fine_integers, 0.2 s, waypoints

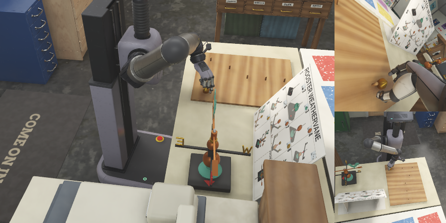R 337 -49 838, 0 0 -100, 71 -70 0, 31, tips 12 9 105, 13 69 106, 5 37 63, -8 34 55. Base. Camera 486 -1252 1799, -19 71 -67, 97 25 -1
33664,-4934,83754,28984,12079,7,3134,1238,899,10471,1286,6928,10577,512,3659,6266,-819,3366,5520,0,0,0

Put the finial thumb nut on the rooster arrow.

33596,-4971,82272,28983,12083,18,2313,1238,1550,10362,1288,6054,10471,512,3659,6066,-819,3366,5420,76,53,10
